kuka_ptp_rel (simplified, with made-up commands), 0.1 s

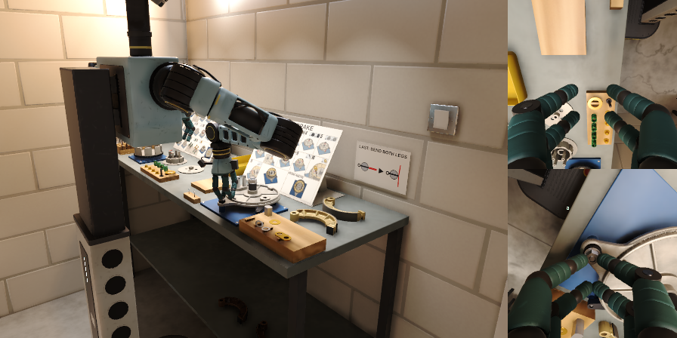R joints 60 26 -97 121 54 -93 62, 292 -47 72, 6 -9 -99, 81 58 0, 9, tips 18 -12 131, 19 13 131, -19 6 129, -19 -7 128. L joints 82 99 -89 140 -95 85 -137, 303 335 200, 0 0 -100, -100 -3 0, 32, tips 19 24 131, 19 -24 131, -19 -24 131, -19 23 131. Torso joints 812. Base. Camera -319 -1090 527, 55 79 -29, 82 -57 0

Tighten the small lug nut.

R: PTP_REL {A1 -2.18, A2 0.26, A3 2.10, A4 0.03, A5 -0.03, A6 -1.19, A7 11.41}
R: GRIP(0.0)
L: PTP_REL {A1 0.04, A2 -0.01, A3 0.05, A4 0.02, A5 0.06, A6 0.08, A7 0.03}
